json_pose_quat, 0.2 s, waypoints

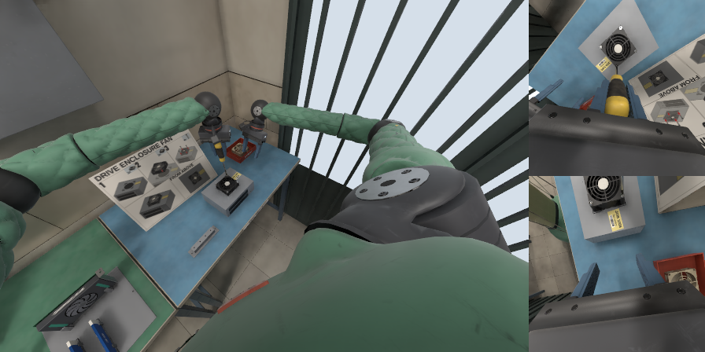R 680 -401 164, -11 41 -90, 96 28 1, 66. L 673 -248 257, 0 -1 -100, 58 81 -1, 29. Base. Head -38 50. Camera 126 -55 769, 50 -39 -77, -62 -79 0
{"right": {"position": [0.680, -0.401, 0.164], "rotation": [0.171, -0.584, -0.782, -0.136], "gripper": 0.066}, "left": {"position": [0.673, -0.248, 0.257], "rotation": [0.001, 0.307, 0.952, -0.005], "gripper": 0.029}, "base": [0.000, 0.000, 0.000], "head": [-0.664, 0.872]}

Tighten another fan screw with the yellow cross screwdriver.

{"left": {"position": [0.673, -0.248, 0.261], "rotation": [0.000, 0.280, 0.960, -0.004], "gripper": 0.000}}
